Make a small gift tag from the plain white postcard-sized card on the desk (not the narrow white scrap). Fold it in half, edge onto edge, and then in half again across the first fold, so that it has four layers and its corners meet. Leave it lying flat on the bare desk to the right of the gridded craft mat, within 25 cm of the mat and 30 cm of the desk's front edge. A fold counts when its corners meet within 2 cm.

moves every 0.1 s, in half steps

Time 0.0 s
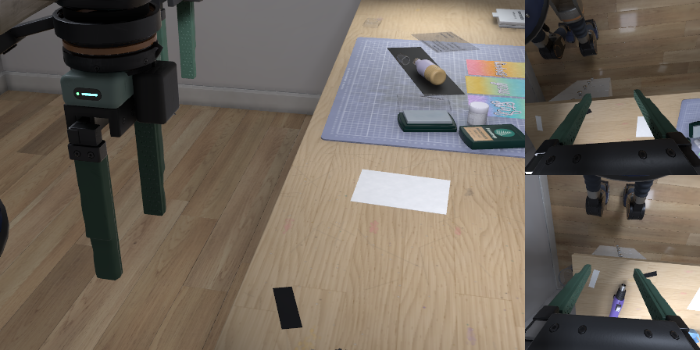C528 R475574362499600500521500598080e456517293 L473571440500600500521500598080e434507500

hold
hold
L505498503497496499500
L515496508495490497500
L525496513495482497500
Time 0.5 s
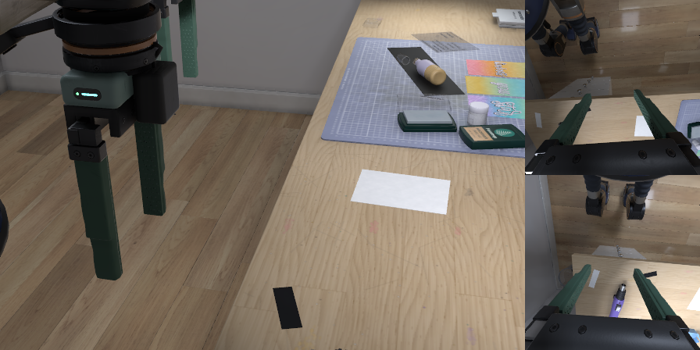C528 R475574362500600500521500598080e456517293 L475571441501600499518501598080e434509501

L533496517492476496500e492514507
L537494522491472497500e486524515
L545494529486466496500e492536513
L552500536484462497500e492544515
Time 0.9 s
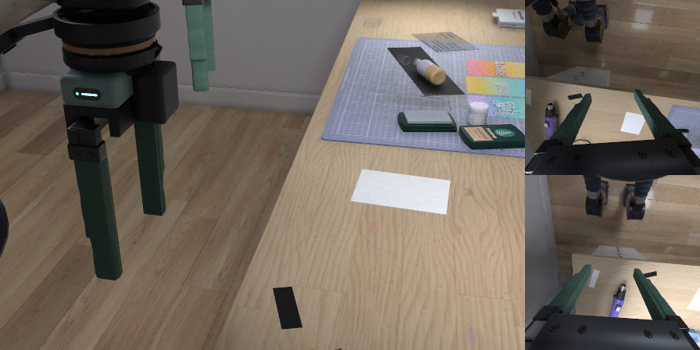C528 R475574362500600500521500598080e456517293 L483570445505600491497509600080e432515503

L555504539485458499500e494546515
L555508541485456501500e503548510
L555516541484456503500e507554508
L555524541483456506500e511560507
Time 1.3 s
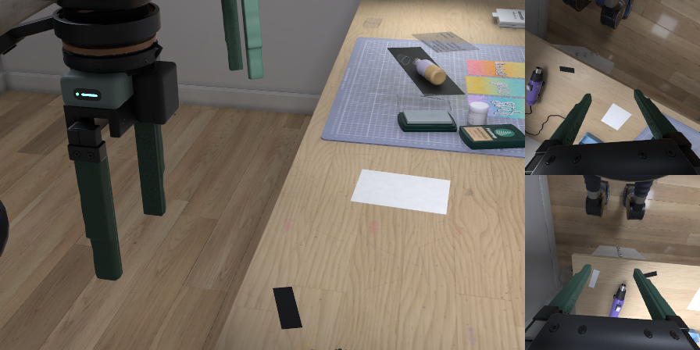C528 R475574362500600500521500598080e456517293 L495571454509598481465521591080e432526505

L556532536483456507500e521558501
L556540530487458511500e528558495
Re500500500 L555546522490460514500e538554488
L555546514492462515500e547546483
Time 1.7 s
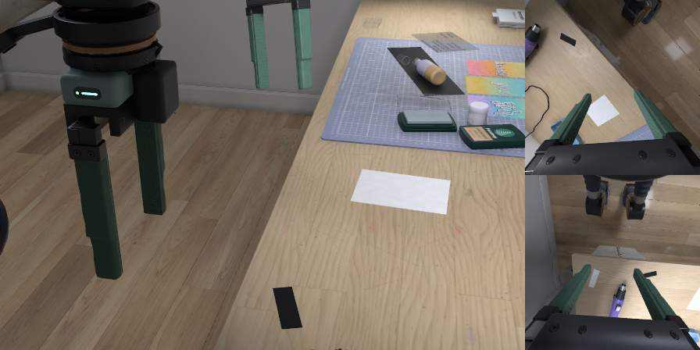C528 R475574362500600500521500598080e456517293 L507580460508596472437526573080e438539504

L557544507497464516500e553538476
L555546501499468517500e558530471
L552540498505472515500e555516469
L549532497509474514500e555506468
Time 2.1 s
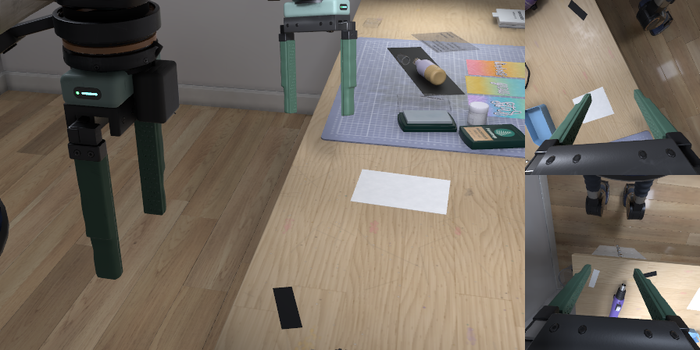C528 R475574362500600500521500598080e456517293 L520589461503596473418518555080e451545498

L547522497512476511500e554500466
L546514498514478510500e550492465
L542506501517480507500e550484465
L539498504518482505500e545486464
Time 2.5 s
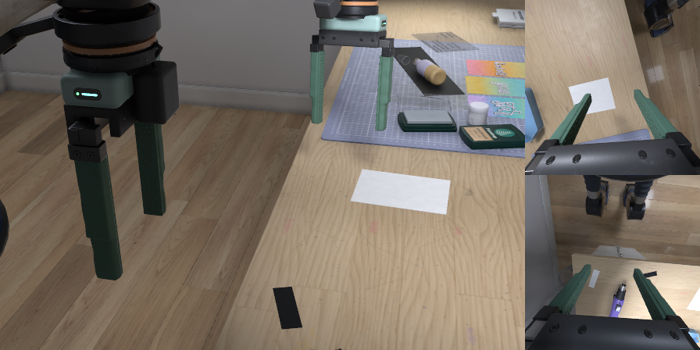C528 R475574362500600500521500598080e456517293 L530592461499599483409506541080e462544491

L535492505518484503500e536480469
L530488507518486503500e532476471
L526484508515486501500e524480476
L521486508512490498500e519484481
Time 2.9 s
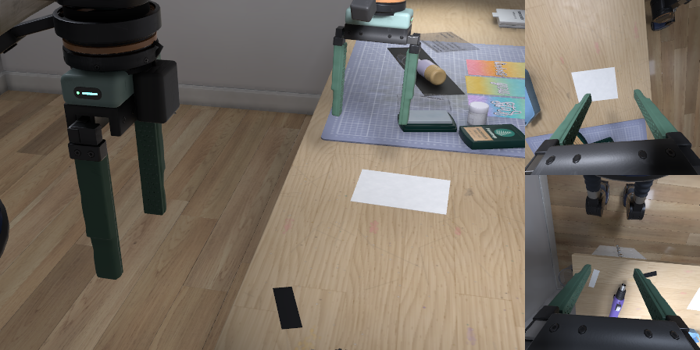C528 R475574362500600500521500598080e456517293 L537589462498600495405499531080e470539484

L515490508510492499500e509486489
L510492505506494500500
hold
hold
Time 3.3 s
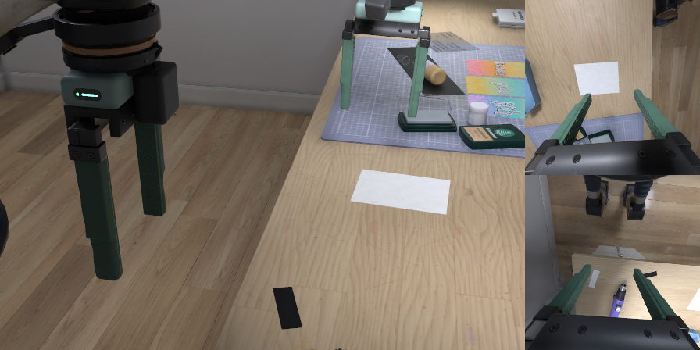C528 R475574362500600500521500598080e456517293 L539588463498600500404498526080e472537482

hold
L502520499
L504540499
L506558498502502499500
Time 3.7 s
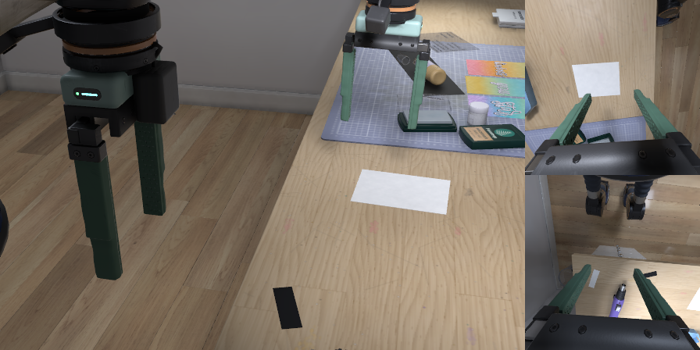C528 R475574362500600500521500598080e456517293 L540593463498600500404498526080e472539482

L507564496
L505570496
L506568500
L504560501
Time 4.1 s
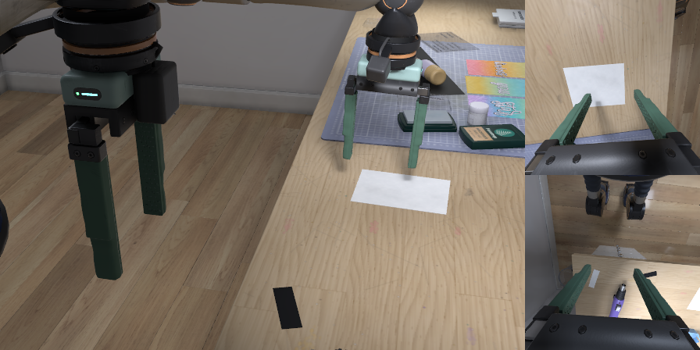C528 R475574362500600500521500598080e456517293 L541608462498600501404498527080e473544480

L502548499501500497500
L500536500
L500526500
hold
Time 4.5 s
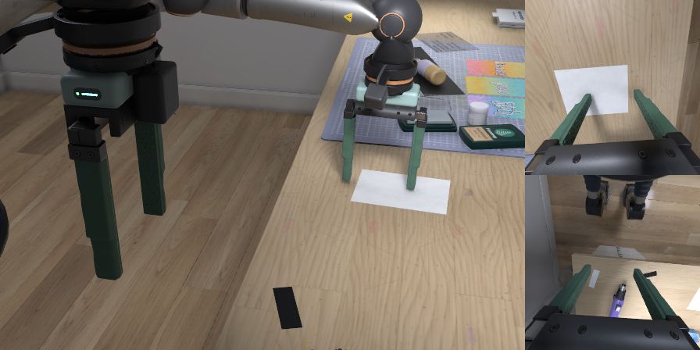C528 R475574362500600500521500598080e456517293 L541615462499600501404499527080e473547479

L500504500
hold
hold
L500504500
L500508500
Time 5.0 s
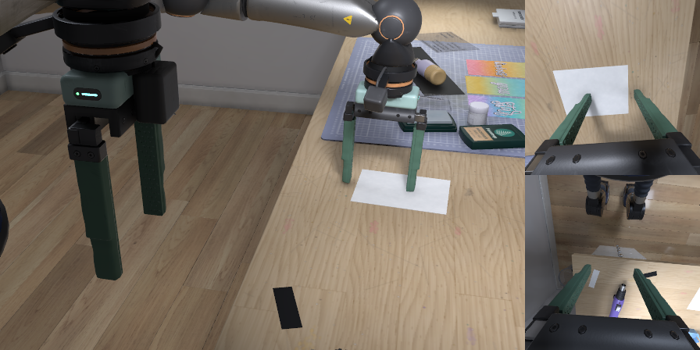C528 R475574362500600500521500598080e456517293 L541616462499600501404499527080e473548479

hold
hold
L481506513
L458506526501498502500
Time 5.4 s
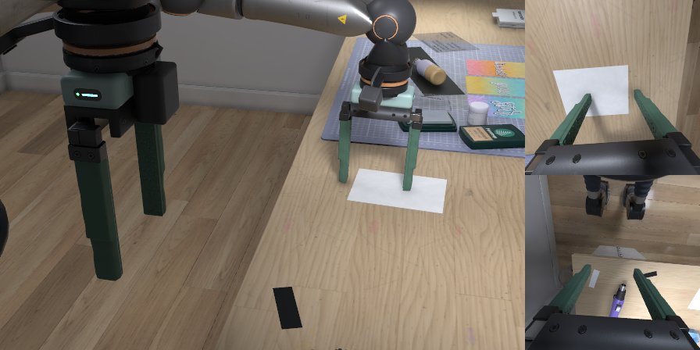C528 R475574362500600500521500598080e456517293 L539616464500600501404500527080e471548481

L439506539
L431506546501496502500
L422506551499494504500
L418506552499494504500
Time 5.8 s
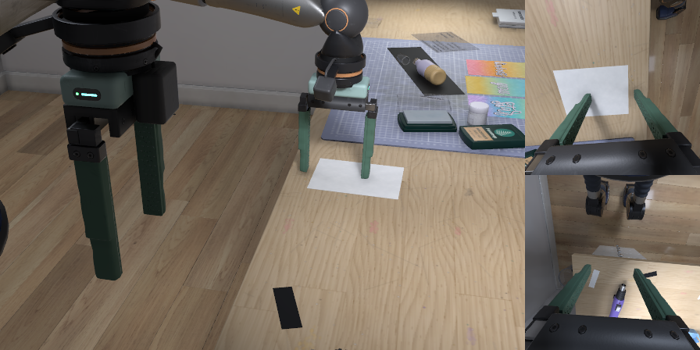C528 R475574362500600500521500598080e456517293 L524616473500600500403500524080e458545493

L422506551
L425506548501496504500
L437506539501496504500
L449506531
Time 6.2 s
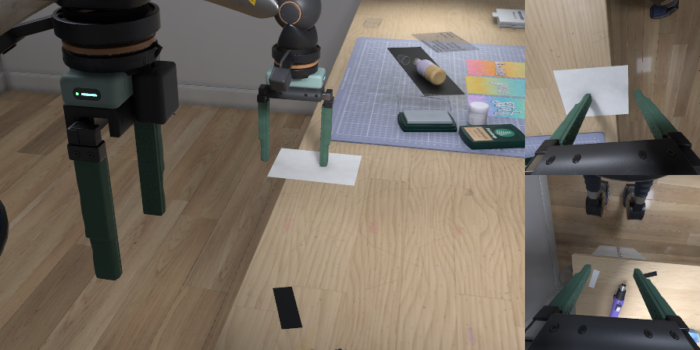C528 R475574362500600500521500598080e456517293 L510616482500600500402500521080e444541502

L468506519
L484506509
L493506504
hold
L494506502
hold
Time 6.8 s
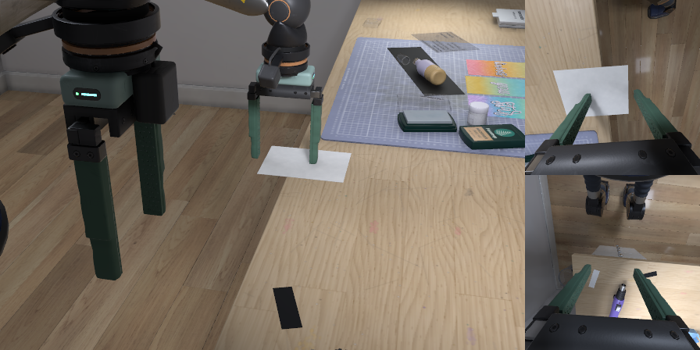C528 R475574362500600500521500598080e456517293 L508616484500600500402500521080e441540504

L496506501500498500500
L497512503498498488500
L497518505495500472500
L500522506493500458500
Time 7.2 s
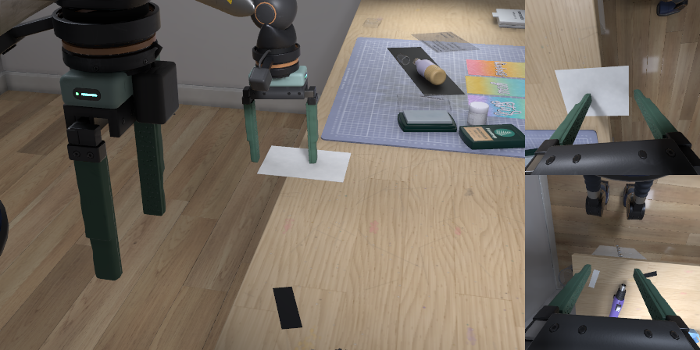C528 R475574362500600500521500598080e456517293 L508618484511599498403511521080e435537505

L502526506492500448500
L504526505490500444500
L506524504490500444494e447480507
L505520503491500454500
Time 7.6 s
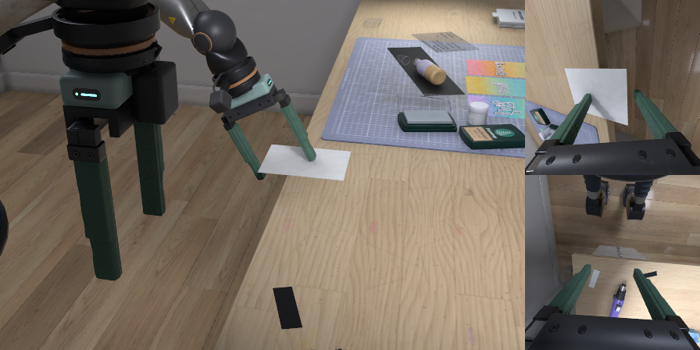C528 R475574362500600500521500598080e456517293 L509621484546589491413546518079e422531508

L502516499492502469500
L501514497494502477490
L503512497496500480500
L501514496496500487489
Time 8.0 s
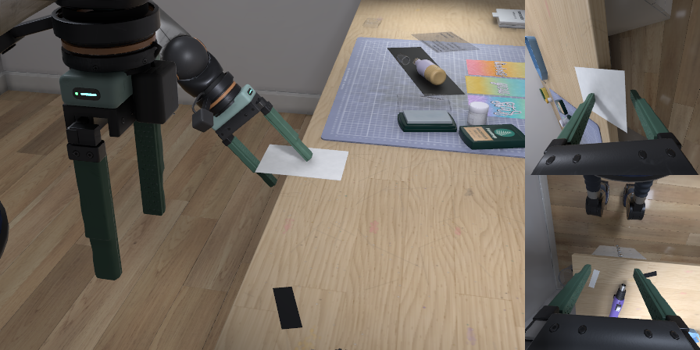C528 R475574362500600500521500598080e456517293 L511622483569571486430570515066e416534508

L503510495498500492500
L501510497501500502493
Re500498500 L500506500504500511500e521482500
L499504503505500522500
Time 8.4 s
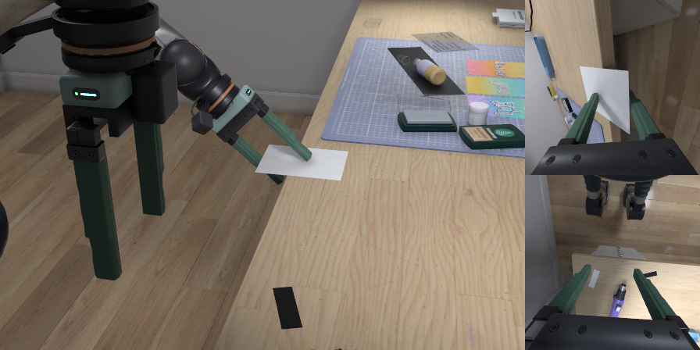C528 R475574362500600500521500598080e456517293 L512621483571569486432572514052e415536508

L501502502507500527495
L499500498509500533492e535482497
L497500499509500539490
L497500497507500546503
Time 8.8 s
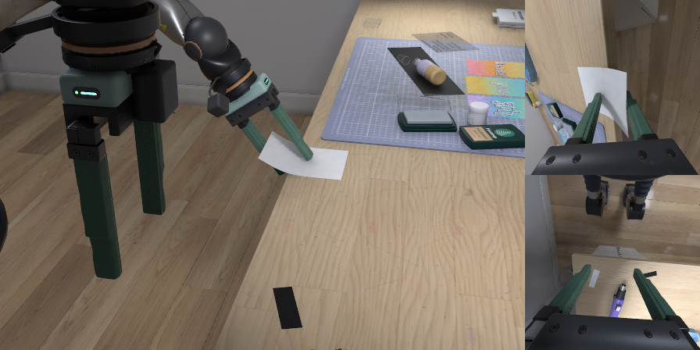C528 R475573362500600500521500598080e456516293 L513619483554583490418555517039e422531508

L492502496509500554505
L494500496510500556500
L498496494510500556490
L498496494509500554490
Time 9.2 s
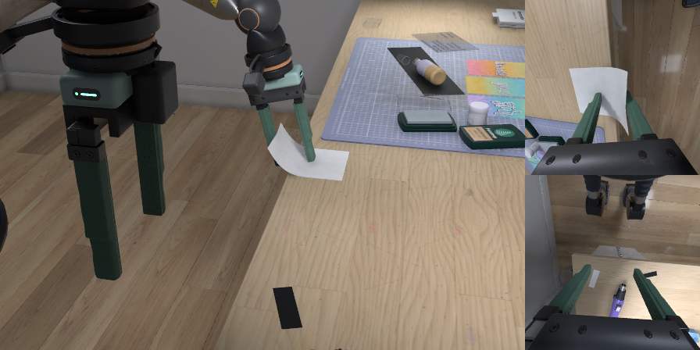C528 R475574362500600500521500598080e456517293 L512617483519598496404520520038e435537505

L498498494509500548490
L503502489505500530490
L508504480504502511490
L514506464501502504500
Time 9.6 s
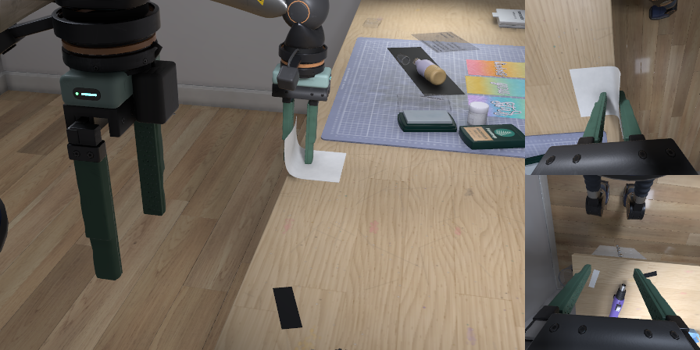C528 R475574362500600500521500598080e456517293 L513616482498600500402498520021e447541501

L516506446501500504491
L519508431501496504491
L521508417499490504494
L518506408501474508495
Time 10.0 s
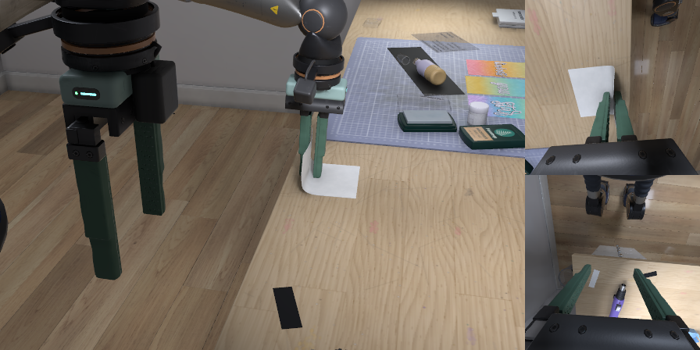C528 R475574362500600500521500598080e456517293 L518616468497600501401496517007e455544496

L514506407501458510500
L512504408498438513500
L511504410495424518500
L509504417493416523490
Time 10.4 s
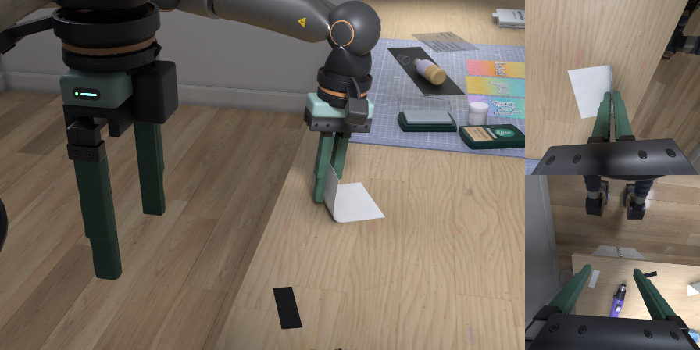C528 R475574362500600500521500598080e456517293 L521615449487599496404486474005e466548486

L508502428485414526500
L505502444476414529500
L505500458470416531500
L505500477461422529500
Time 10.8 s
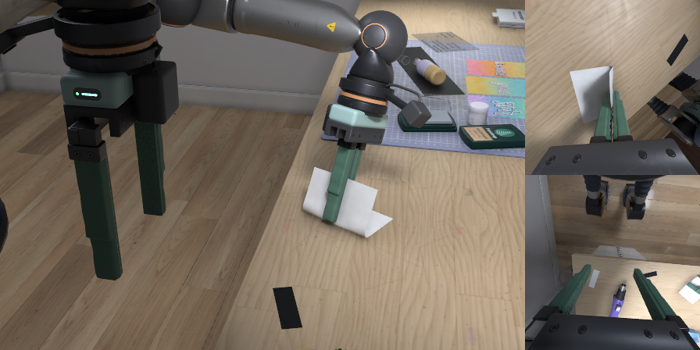C528 R475574362500600500521500598080e456517293 L522615437477593473437464431002e470552481

L503500495454432526500
L502500506446446522500
L500502506445460518500
L500502506450476514500
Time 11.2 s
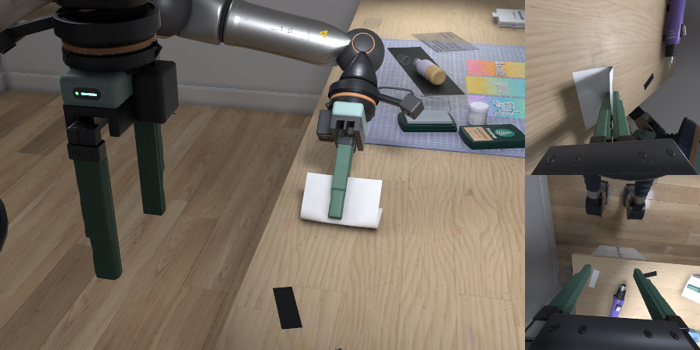C528 R475574362500600500521500598080e456517293 L523614436483567428483426435002e463558486

L500504506461492509510
L500506500494500502507
L498508494534502495515
L496510489561502488500
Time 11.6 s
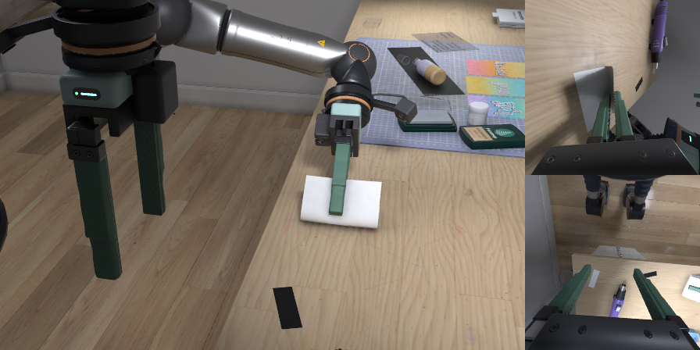C528 R475574362500600500521500598080e456517293 L523613435484562423487422439011e463559486

L493514485575502486525
L493520483579502485500
L493524483579502485500
L495520491555500488500
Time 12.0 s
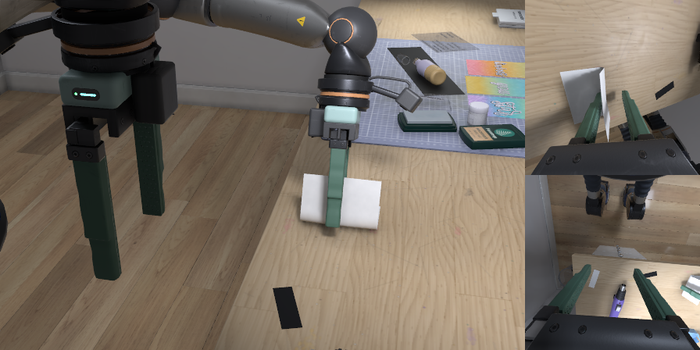C528 R475574362500600500521500598080e456517293 L522614431494595469480468407035e464551487

hold
hold
hold
L498498507506502500508
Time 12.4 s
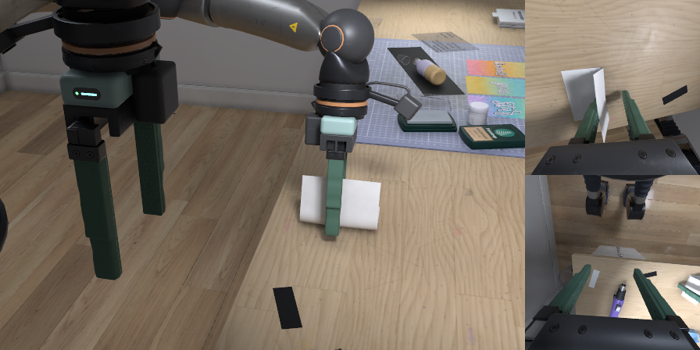C528 R475574362500600500521500598080e456517293 L522615431496597478480477405036e466550486

L500486513512502498500
L505470515512502498500
L504460518510500499492
L502468514504500499500
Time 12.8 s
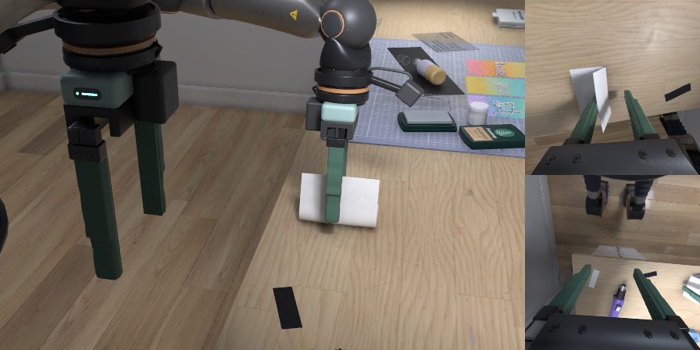C528 R475574362500600500521500598080e456517293 L522609434497599486480485403043e466548486

L501482510498500501478
L502494508492500502500
L504498505488500502480
L501502504484500503500
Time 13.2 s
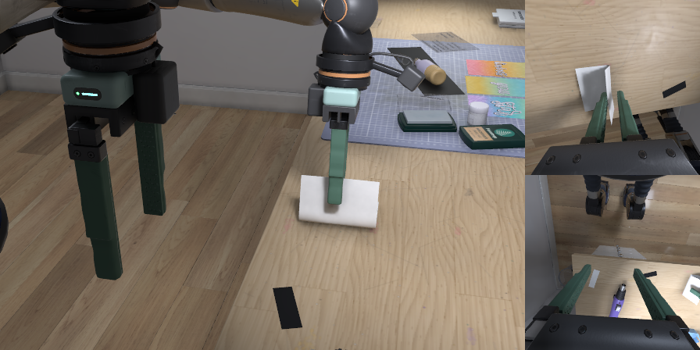C528 R475574362500600500521500598080e456517293 L523607436497598481480481404012e465547488

L499504504478500505487
L501506508465500507500
L504508511449500510500
L504514513437500512500
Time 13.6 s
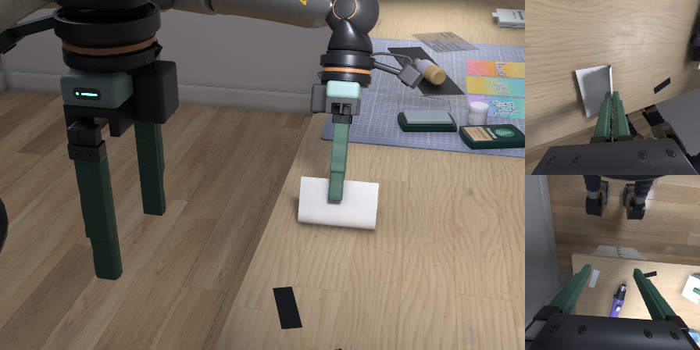C528 R475574362500600500521500598080e456517293 L523608437490589456482455413002e462549490

L504518513435500513500
L502518512440500511500
L501516508456500508500
L499512504492500501500
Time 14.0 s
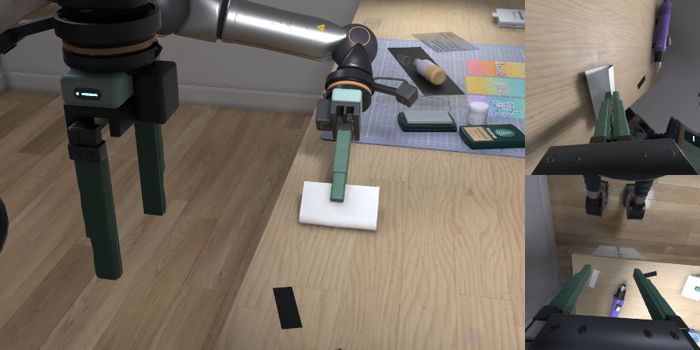C528 R475574362500600500521500598080e456517293 L524611440484561423487421440002e463557486

L501508502526500496510
L499508504549500490507
L501508508560502489514
L502508512561500488500
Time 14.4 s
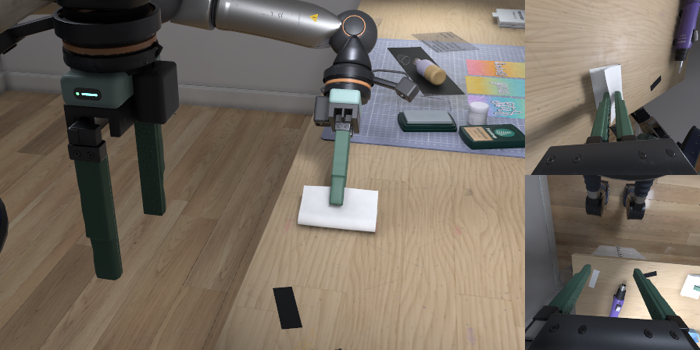C528 R475574362500600500521500598080e456517293 L524612441488582444483443420010e461552490

L502508512560500489516
L502508514558500490500
L502508514553500489513
L503508516544500492500
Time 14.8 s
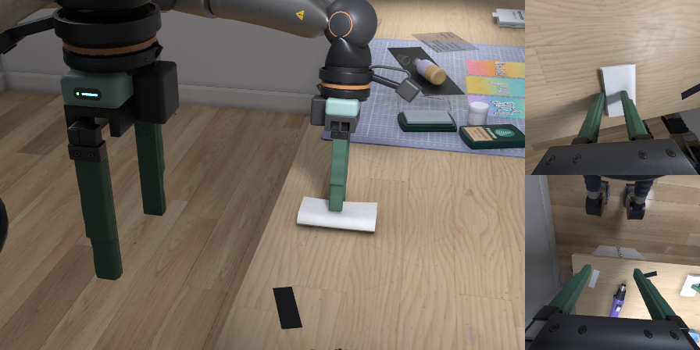C528 R475574362499600500521500598080e456517293 L524614444497599484480484403035e463548489

L503510516534500493516
L504512518522500495500e512496492
L503512516510500499500e504496499
L503502510502500499500e499496503
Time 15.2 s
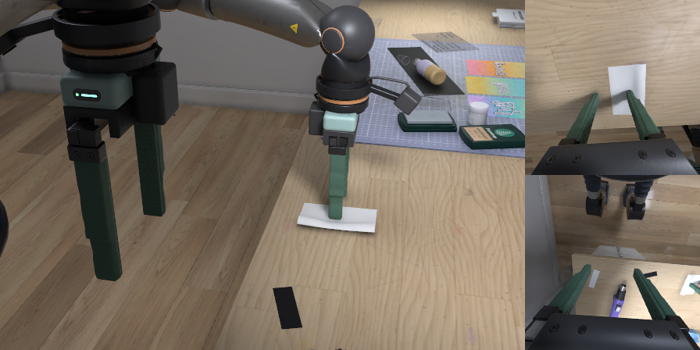C528 R475574362500600500521500598080e456517293 L525616448501600501480502402051e466548487

L499490504498500501500
L499478498
L500464494
L499448490
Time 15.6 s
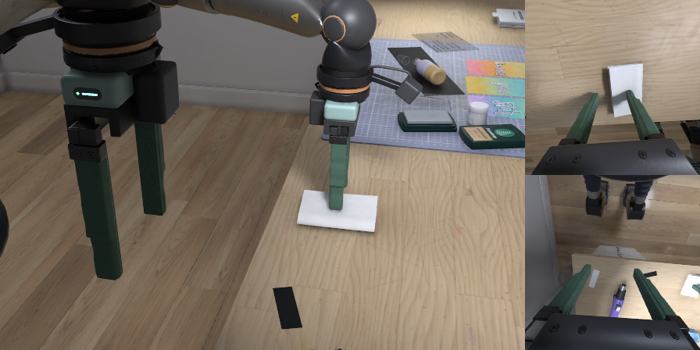C528 R475574362500600500521500598080e456517293 L525611448501600501480501402051e465546488

L496438489498504501494
L497454490498526501500
L500474494500552500489
L498484488501574502500
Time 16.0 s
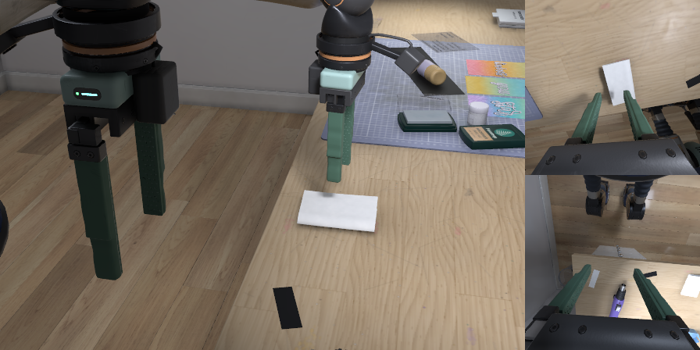C528 R475574362500600500521500598080e456517293 L525601446501600500461501408037e466543488

L496486482501588502491
L494492477500598500500
L496500474498600501491
L496508474498600501500
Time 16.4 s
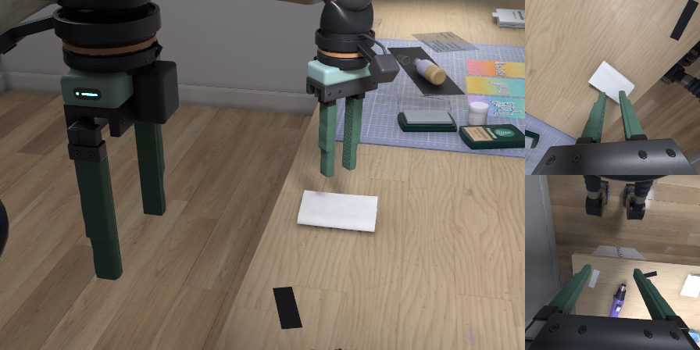C528 R475574362500600500521500598080e456517293 L524599442501600501415501447024e467543486

L495512478500594500494
L496514487500580500500
L498516494500562500500e503498497
L499512498500536500500
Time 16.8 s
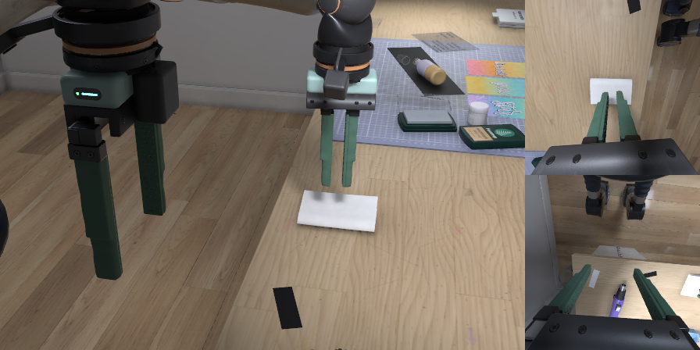C528 R475574362500600500521500598080e456517293 L523603438501600500401501514014e468544485

L502504499500514500500
hold
L500500500
L500498500500500500500
